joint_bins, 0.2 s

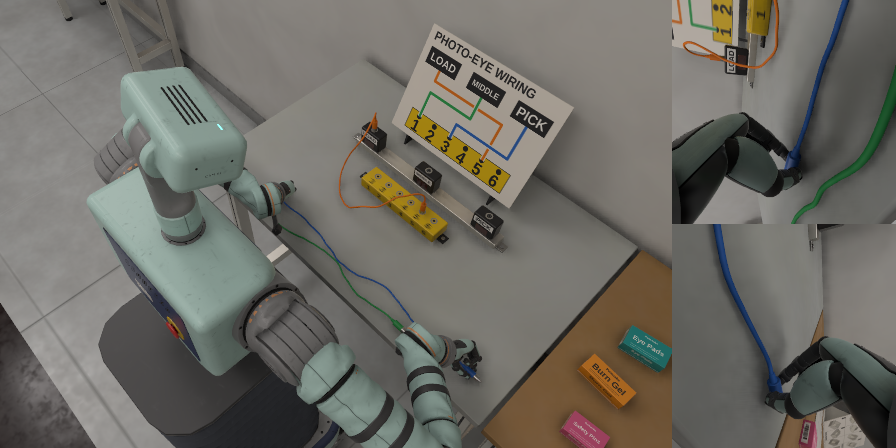R joints 8 67 -48 119 22 -89 81, 350 -414 12, 1 -58 -81, 100 0 1, 2, tips 13 28 104, 13 50 106, 5 36 60. L joints 34 48 -76 119 44 -126 112, 354 249 11, 0 56 -83, -100 0 0, 3, tips 13 -29 103, 13 -51 104, 6 -37 53. Torso joints 345. Base. Camera -157 -516 1212, 39 41 -83, 73 -69 0

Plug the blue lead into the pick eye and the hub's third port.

128 129 130 130 131 127 128 0 128 130 127 128 125 126 128 128 127 129 129 128 131 129 129 129 0 128 125 127 129 131 127 128 128 128 128 128 128 128
